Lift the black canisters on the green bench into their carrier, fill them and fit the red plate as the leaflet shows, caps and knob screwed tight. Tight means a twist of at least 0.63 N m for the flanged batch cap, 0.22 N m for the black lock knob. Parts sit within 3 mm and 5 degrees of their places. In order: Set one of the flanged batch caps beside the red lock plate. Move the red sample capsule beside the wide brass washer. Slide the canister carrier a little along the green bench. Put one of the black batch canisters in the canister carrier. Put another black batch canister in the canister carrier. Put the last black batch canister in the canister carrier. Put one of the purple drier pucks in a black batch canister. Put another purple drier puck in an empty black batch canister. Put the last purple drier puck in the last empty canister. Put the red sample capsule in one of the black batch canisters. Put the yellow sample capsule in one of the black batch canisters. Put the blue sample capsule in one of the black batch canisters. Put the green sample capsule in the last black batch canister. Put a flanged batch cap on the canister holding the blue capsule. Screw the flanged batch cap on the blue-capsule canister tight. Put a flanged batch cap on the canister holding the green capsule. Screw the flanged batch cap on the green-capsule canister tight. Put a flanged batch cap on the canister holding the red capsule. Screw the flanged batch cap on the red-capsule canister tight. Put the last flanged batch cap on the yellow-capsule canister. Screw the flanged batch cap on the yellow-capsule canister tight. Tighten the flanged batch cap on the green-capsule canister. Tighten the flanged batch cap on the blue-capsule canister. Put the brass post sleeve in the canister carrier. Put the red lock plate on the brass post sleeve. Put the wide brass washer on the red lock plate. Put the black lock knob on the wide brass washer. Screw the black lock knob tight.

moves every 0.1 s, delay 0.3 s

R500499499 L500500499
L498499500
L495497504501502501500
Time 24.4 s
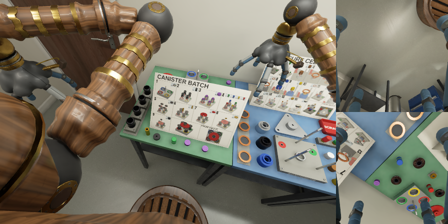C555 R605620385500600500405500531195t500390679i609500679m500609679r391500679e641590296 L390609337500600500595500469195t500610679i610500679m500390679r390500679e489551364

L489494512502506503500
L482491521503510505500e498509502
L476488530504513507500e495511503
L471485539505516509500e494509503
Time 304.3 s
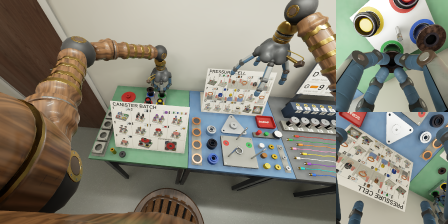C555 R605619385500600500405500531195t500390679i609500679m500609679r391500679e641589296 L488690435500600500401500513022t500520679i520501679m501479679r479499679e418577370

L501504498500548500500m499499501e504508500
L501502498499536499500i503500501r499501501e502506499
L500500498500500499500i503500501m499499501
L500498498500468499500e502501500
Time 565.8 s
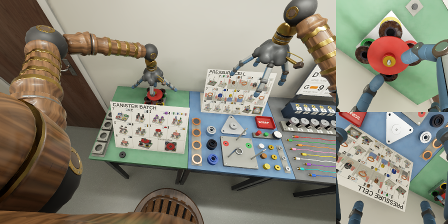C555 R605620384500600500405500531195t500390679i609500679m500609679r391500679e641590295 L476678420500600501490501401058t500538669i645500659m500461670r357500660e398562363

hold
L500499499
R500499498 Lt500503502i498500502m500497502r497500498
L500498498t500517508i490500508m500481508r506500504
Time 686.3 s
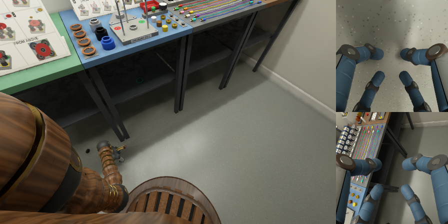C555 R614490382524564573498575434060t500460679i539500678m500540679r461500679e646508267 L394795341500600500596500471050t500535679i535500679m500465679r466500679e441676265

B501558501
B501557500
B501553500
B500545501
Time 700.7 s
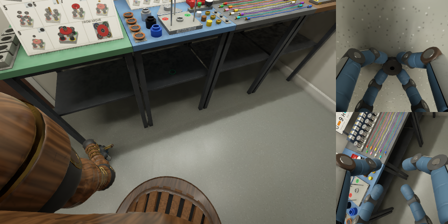C555 R614489382523564573498575434060t500460679i539500678m500540679r461500679e648508271 L368802346500600500596500471031t500525678i525500678m500475678r474500678e426672286

B550513556
B553514559
B555515562
Lt500483491i472498483r527500484 B557515564
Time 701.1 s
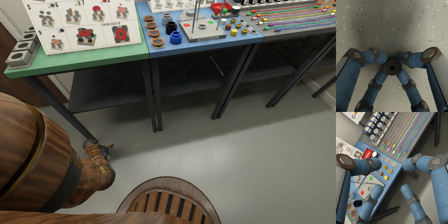C555 R614489382523564573498575434060t500460679i539500678m500540679r461500679e647508273 L368802346500600500596500471031t500525678i525500678m500475678r474500678e425672286

B558515564
B558515564
B557515564
B555515562
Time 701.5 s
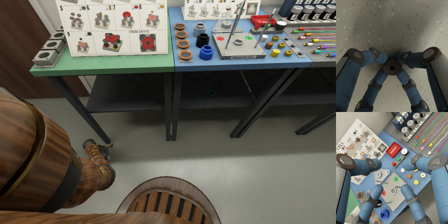C555 R614489381524564573499575434060t500460679i539500678m500540679r461500679e647508273 L368802346500600500596500471031t500525678i525500678m500475678r474500678e425672286

B552514559
B549513555
B545511551
B541510545
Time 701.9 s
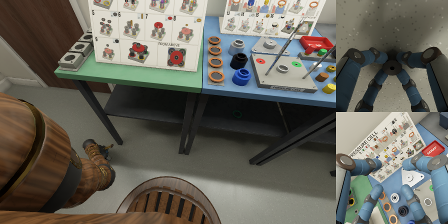C555 R614489381524564573498575434060t500460679i539500678m500540679r461500679e647508272 L368802346500600500596500471031t500525678i525500678m500475678r474500678e425672285

B535509539
B529507532
B523505526
B516503518
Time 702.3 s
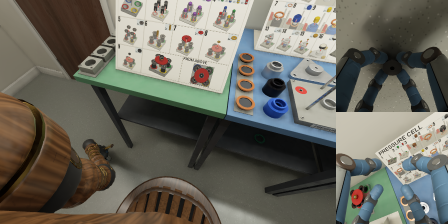C555 R614489381524564573498575434060t500460679i539500678m500540679r461500679e647508269 L368802345500600500596500471031t500525678i525500678m500475678r474500678e426672285

Lm501526484r527498484 B509502510
hold
hold
hold
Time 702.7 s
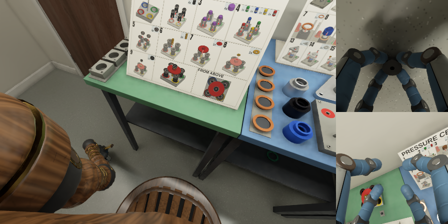C555 R614489381524564573499575434060t500460679i539500678m500540679r461500679e648508266 L368802345500600500596500471031t500525678i525500678m500475678r474500678e426672284

hold
hold
hold
hold
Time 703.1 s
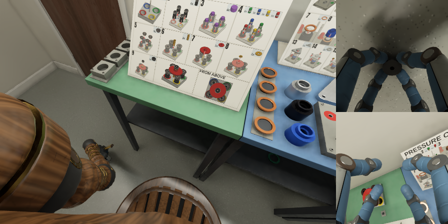C555 R614489381524564573499575434060t500460679i539500678m500540679r461500679e648508266 L368802346500600500596500471031t500525678i525500678m500475678r474500678e427672284

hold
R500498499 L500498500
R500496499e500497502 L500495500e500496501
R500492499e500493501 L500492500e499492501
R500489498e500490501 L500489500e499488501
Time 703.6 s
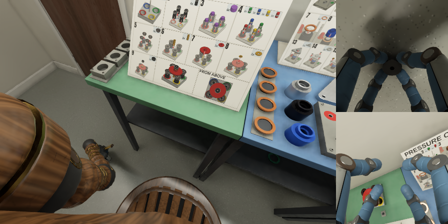C555 R614489381524564573499575434060t500460679i539500678m500540679r461500679e648508266 L368802346500600500596500471031t500525678i525500678m500475678r474500678e427672284

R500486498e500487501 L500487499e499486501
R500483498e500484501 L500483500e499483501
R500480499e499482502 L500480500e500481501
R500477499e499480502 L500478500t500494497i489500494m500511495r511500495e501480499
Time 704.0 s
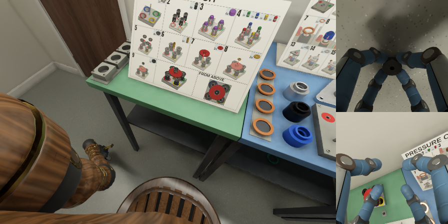C555 R614489381524564573499575434060t500460679i539500678m500540679r461500679e648507266 L368802346500600500596500471031t500525678i525500678m500475678r474499678e427671284

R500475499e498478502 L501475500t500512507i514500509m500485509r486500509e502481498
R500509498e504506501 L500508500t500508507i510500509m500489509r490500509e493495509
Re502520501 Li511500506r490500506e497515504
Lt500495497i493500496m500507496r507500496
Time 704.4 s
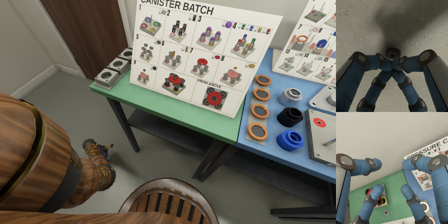C555 R614488381524564573499575434060t500460679i539500678m500540679r461500679e648506266 L368801346500600500596500471004t500513673i510500671m500489671r490500671e427671283

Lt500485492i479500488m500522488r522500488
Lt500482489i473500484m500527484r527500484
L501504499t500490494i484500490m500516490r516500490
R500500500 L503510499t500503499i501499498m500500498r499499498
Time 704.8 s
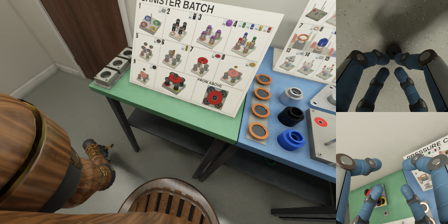C555 R614489381524564573499575434060t500460679i539500678m500540679r461500679e648508265 L368801346500600500596500471014t500517676i515500675m500484675r484500675e427672284

L505513499t500516504i518499505m500483505r482499505
L505513500t500518504i524499506m500477506r476499506
L504510500501500500500t500516505
Lt500508502
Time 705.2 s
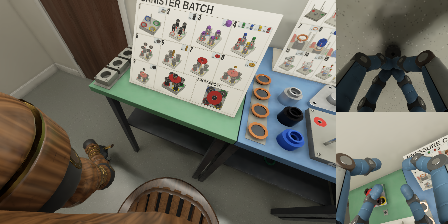C555 R614489381524564573499575434060t500460679i539500678m500540679r461500679e648508266 L369805346500600500596500471007t500515674i511501672m500488673r489501672e425671286

hold
L500499500
hold
L500503500
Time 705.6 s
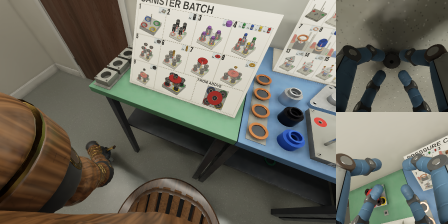C555 R614489381524564573499575434060t500460679i539500678m500540679r461500679e648508266 L370808346500600500596500471047t500533679i533500678m500467679r467500679e424671287

L500508500
L500511500
L500512500
L500509500
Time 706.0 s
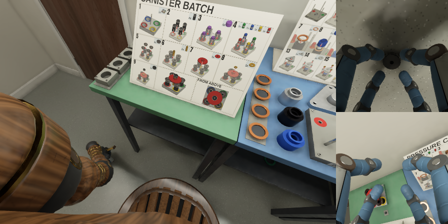C555 R614489381524564573499575434060t500460679i539500678m500540679r461500679e648508266 L370810346500600500596500471048t500534679i533500679m500466679r466500679e423670289

hold
hold
Lt500494500i495500500m500505500r505500500
Lt500489500i489500500m500511500r510500500
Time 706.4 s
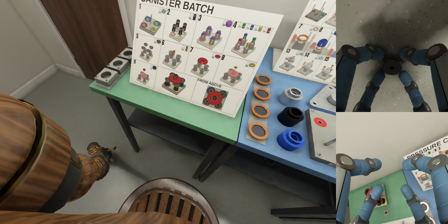C555 R614489381524564573499575434060t500460679i539500678m500540679r461500679e648508266 L370814346500600500596500471048t500534679i533500679m500466679r467500679e419668293

Lt500487500i488500500m500512500r511500500
Lt500495498i497500499m500503499r503500499
Lt500492495i491500494m500509494r510500494
Lt500488492i483500490m500516490r517500490
Lt500486493i481500490m500518490r519500490
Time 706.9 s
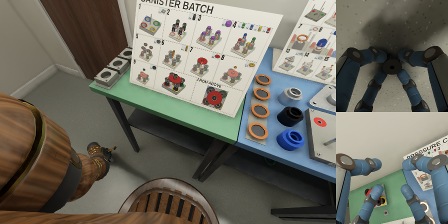C555 R614489381524564573498575434060t500460679i539500678m500540679r461500679e648508266 L371813346501600500596499471034t500528681i526500680m500474680r473500680e419668293

hold
hold
L500490500
L500479500
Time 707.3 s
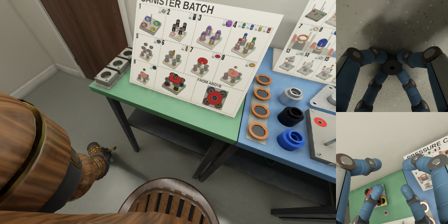C555 R614489381524564573499575434060t500460679i539500678m500540679r461500679e648508266 L371814346501600500596499471032t500527678i525500678m500475677r474500678e419668293

L500474499
L500472499
L500472500
L500475500
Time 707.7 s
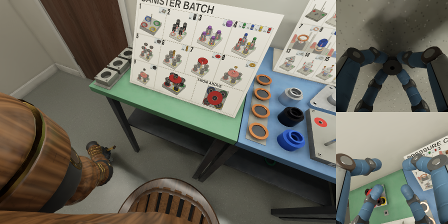C555 R614489381524564573499575434060t500460679i539500678m500540679r461500679e648508266 L370807346500600500596500471032t500526678i525500678m500475677r474500678e426671286

L500484500
hold
hold
hold
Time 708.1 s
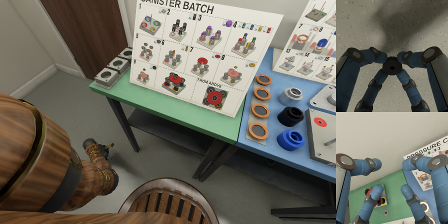C555 R614489381524564573499575434060t500460679i539500678m500540679r461500679e648508266 L370797346500600501596500471032t500526678i525500678m500475677r474500678e431673279

hold
R500497498 L500497500
R500494498e500496501 L500494500e500496500
R500491499e500492501 L501491499e499491500
R500488499e500488501 L500488499e499487501
R500485498e500486501 L500485500e499484502
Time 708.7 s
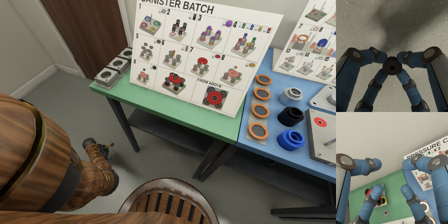C555 R614488381524564573499575434060t500460679i539500678m500540679r461500679e648507266 L371796346500600500596500471032t500526678i525500678m500475677r474500678e431673279

R499481498e500483502 L500481501e499481501
R500478499e499480502 L500478500e500480500
R500476499e498479502 L500476499e501480499
R500474498e498478502 L500475500e502480499
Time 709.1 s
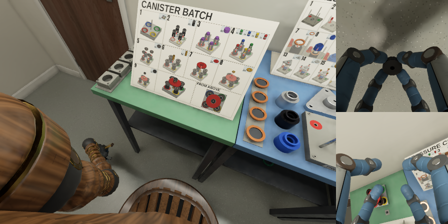C555 R614489381524564573499575434060t500460679i539500678m500540679r461500679e648507266 L371796346500600500596500471032t500526678i525500678m500475677r474500678e431672279

R499476498e498479502 L501476500e501480500
R499479499e500480502 L501479500e499480501
R500480499e500481501 L499481499e499479501
R500480499e500481501 L499480500e499480501
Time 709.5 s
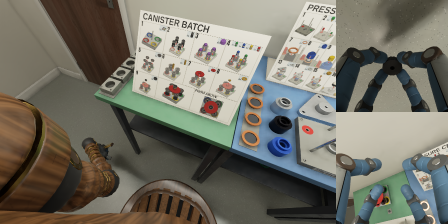C555 R614487381524564573499575434060t500460679i539500678m500540679r461500679e647506266 L371795346500600500596500471032t500526678i525500678m500475677r474500678e432672278

R500479499e500481502 L500479500e500480501
R500479498e500481502 L500479499e500480500
R500480498e500481501 L500480500e499480501
R500481499e500482501 L500481500e499480502
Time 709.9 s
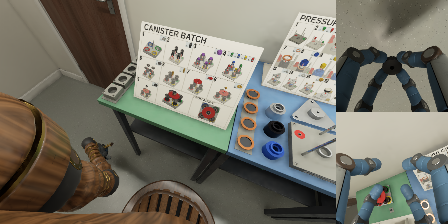C555 R614487381524564573499575434060t500460679i539500678m500540679r461500679e647506266 L370795346500600500596500471032t500526678i525500678m500475677r474500678e432672278

R500479499e500481502 L500479500e500480501
R500479498e500481502 L500479499e499480500
R499480498e500481501 L500480499e499480501
R499479498e499480501 L500479500e500480501
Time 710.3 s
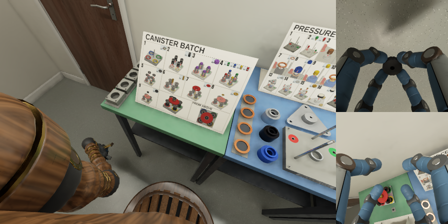C555 R614487381524564573499575434060t500460679i539500678m500540679r461500679e647506266 L371795346500600500596500471032t500526678i525500678m500475677r474500678e432672278

R500479499e499480502 L500479501e500480501
R500480499e500481502 L500480500e499480501
R500480499e500482502 L500481499t500488494r518499490e499480501
R500480498e500482501 L500481499e499480501
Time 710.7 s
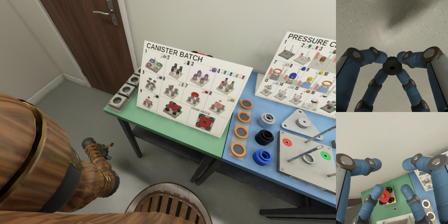C555 R614487381524564573499575434060t500460679i539500678m500540679r461500679e647506266 L371794346500600500596500471032t500526678i525500678m500475677r474500678e432673278

R500480498e500482501 L500480500e499480502
R500479498e500481502 L500479500e500480501
R499479498e500481502 L500479500e499480501
R499479499e499480502 L500479499e499480501
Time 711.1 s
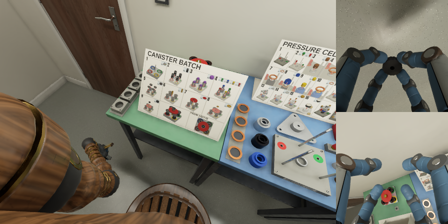C555 R614487381524564573499575434060t500460679i539500678m500540679r461500679e647506266 L371795345500600500596500471032t500526678i525500678m500475677r474500677e432672278

R500480499e500481501 L500480500e499479502
R500480498e500481501 L500480500e499479502
R500479498e500481501 L500479500e499480501
R500479498e499481502 L500479499e500480501
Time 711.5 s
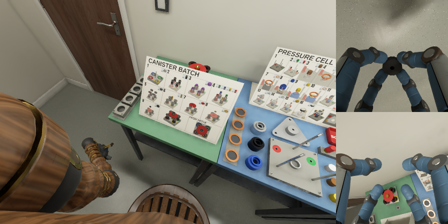C555 R614487381524564573499575434060t500460679i539500678m500540679r461500679e647506266 L371795345500600500596500471032t500526678i526500678m500475677r474500677e432672278

R500478498e499480502 L500479499e500480501
R500479499e500480501 L500480500e499480501
R499480499e500481501 L500480499e499480501
R499479498e500481502 L500479499e500480501
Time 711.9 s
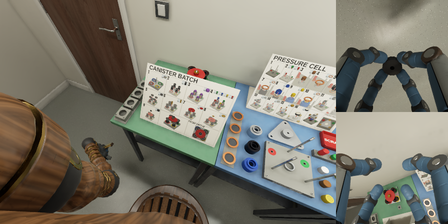C555 R614487381524564573499575434060t500460679i539500678m500540679r461500679e647506266 L371795346500600500596500471032t500526678i526500678m500475677r474500677e432672278

R500479498e500481502 L500479500e499480501
R500479498e500481502 L500479500e499480501
R500480498e500481502 L500479499e499480501
R500481498e501481501 L500481500e499479502
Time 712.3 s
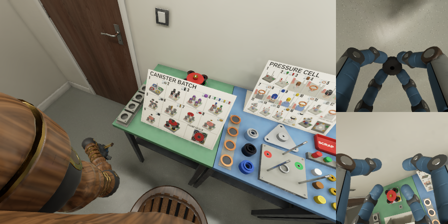C555 R614487381524564573499575434060t500460679i539500678m500540679r461500679e647506266 L371795345500600500596500471032t500526678i526500678m500475677r474500677e432672278

R500484499e502483501 L500485500e497479504
R500488499e502487501 L500488500e497482504
R500491498e501491501 L500491499e499489502
R500494498 L500494500e500495501
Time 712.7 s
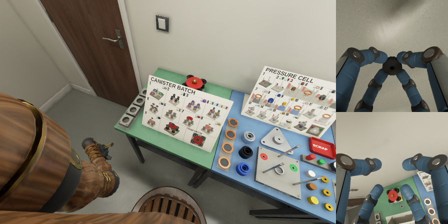C555 R614488381524564573499575434060t500460679i539500678m500540679r461500679e648506266 L370795346500600501596500471032t500526678i526500678m500475677r474500677e431672279

hold
hold
hold
L500498500
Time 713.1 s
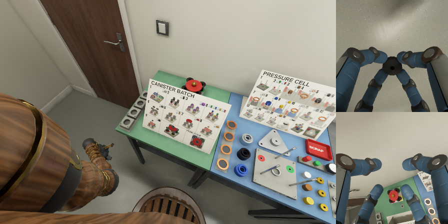C555 R614489381524564573499575434060t500460679i539500678m500540679r461500679e648508265 L371797346500600500596500471032t500526678i526500678m500475677r474500677e431673279

L499497503
L498494507
L498491512500499500500
L497489516
L496486520500499500500
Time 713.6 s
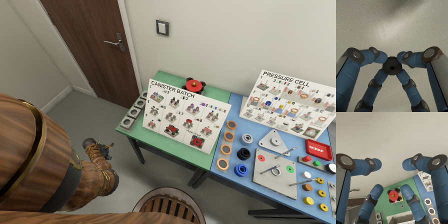C555 R614489381524564573499575434060t500460679i539500678m500540679r461500679e648508265 L370796347500600500596500471032t500526678i526500678m500475677r474500677e431673280

L496483524
L496479528500499500500e488495514
L495476531500498500500e485494515
L494473532e485493518
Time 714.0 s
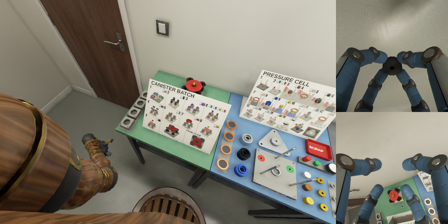C555 R614489381524564573499575434060t500460679i539500678m500540679r461500679e648508265 L369791355500600500596500472032t500526678i526500678m500475677r474500677e428672285

L495470535500499499500e485492520
L494467537e483491521
L494464538500499500500e482489522
L495460539e481487522
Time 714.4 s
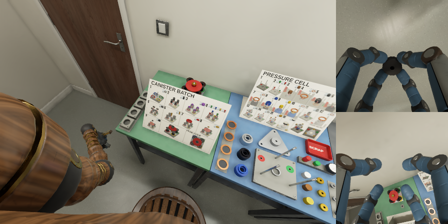C555 R614489381524564573499575434060t500460679i539500678m500540679r461500679e648508265 L367780369500600500597500474032t500526678i526500678m500475677r474500677e422669291

L495457539e479485523
L496454539e478484523
L497451538t500489494i481499490r518500491e477483523
L498448536e476481522
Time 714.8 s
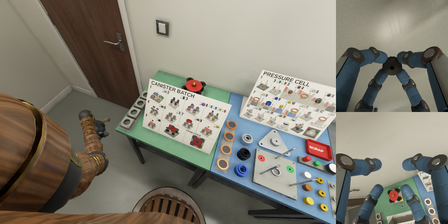C555 R614489381524564573499575434060t500460679i539500678m500540679r461500679e648508265 L365763386499600500597501475032t500526678i526500678m500475677r474500677e414664300

L499445535501501499500e475479521
L501442532501502499500e474477520
L503442528500503499500e472476518
L505443524500504499500e471475516
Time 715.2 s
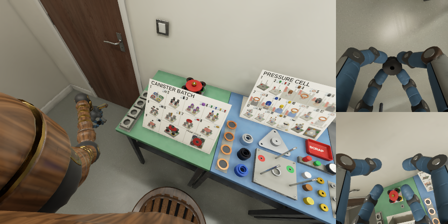C555 R614489381524564573499575434060t500460679i539500678m500540679r461500679e648508265 L364741403499600500597501475032t500526678i525500678m500475677r474500677e404656309

L506445519500504499500e471475514
L507449516500505499500e471473512
L507455513500505499500e471472511
L505461510500505499500e472471510
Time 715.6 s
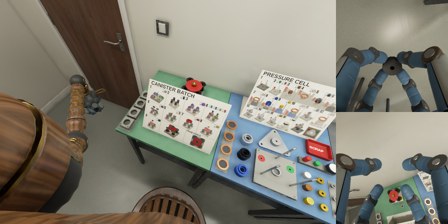C555 R614489381524564573499575434060t500460679i539500678m500540679r461500679e648508265 L365717415499600500596501470032t500526678i525500678m500475677r474500677e392647315

L504467508500505498500e473471508
L502473505500504498500t500489495m502517491r518499491e474471507
L500479502500504499500e475472504
L499485498500503499500e476473500
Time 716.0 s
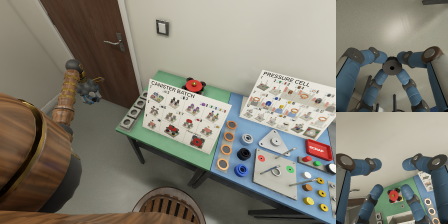C555 R614489381524564573499575434060t500460679i539500678m500540679r461500679e648508265 L368698421499600500593501463032t500526678i525500678m500475677r474501677e379635318

L497490493500502498500e477476496
L494495489e478479492
L492499485e478481488
L490501482e479483485
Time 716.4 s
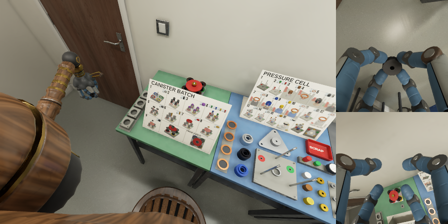C555 R614489381524564573499575434060t500460679i539500678m500540679r461500679e648508265 L368691421499600499591501459032t500526678i526500678m500475677r475500677e368624316

L489503480e481485484
L488505478500499499500e483486483
L488505477500498500500e484487483
L488505478e486488483
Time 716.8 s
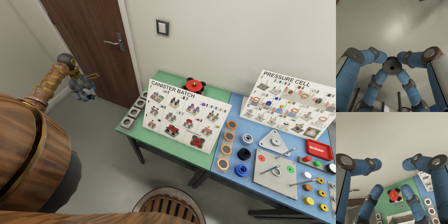C555 R614489381524564573499575434060t500460679i539500678m500540679r461500679e648508265 L364691415500600500591500458032t500526678i526500678m500475677r475500677e359616309

L488505479500498499500e488490484
L490504480500498499500e490492486
L491504482500498500500e491492488
L492503484500498500500e493492490
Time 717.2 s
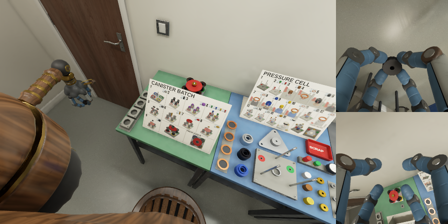C555 R614489381524564573499575434060t500460679i539500678m500540679r461500679e649508265 L358694405499600500592500460032t500526678i526500678m500475677r475500677e352611301

L492502486e494493492
L495501489500499499500e496495494
L497501492e498497497
L498499495
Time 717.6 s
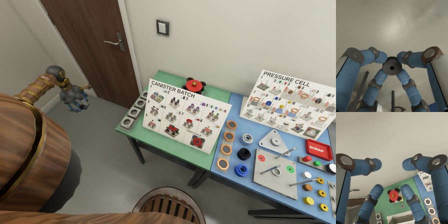C555 R614489381524564573499575434060t500460679i539500678m500540679r461500679e649508265 L354697398499600500593501463032t500526678i526500678m500475677r475500677e348608295

hold
hold
hold
hold
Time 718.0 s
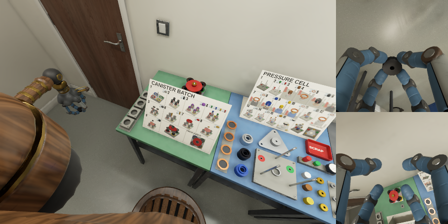C555 R614489381524564573499575434060t500460679i539500678m500540679r461500679e649508265 L352698396500600500593500464032t500526678i526500678m500475677r475500677e347607293

hold
L501498498
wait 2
L514487498500499500500
L528475498500498500500
L535468498500498501500e497491503
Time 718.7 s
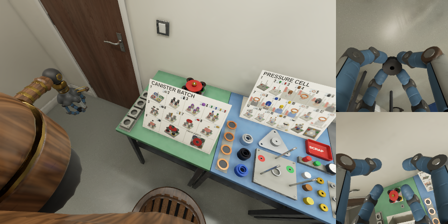C555 R614489381524564573499575434060t500460679i539500678m500540679r461500679e649508265 L352697395500600500593500464032t500526678i526500678m500475677r475500677e347607293

L539466497500498500500t501489495i481500489m502517491r518498491e497489506
L541466498500498500500e499490509
L541467499e501492513
L543471503499498499500e503492519
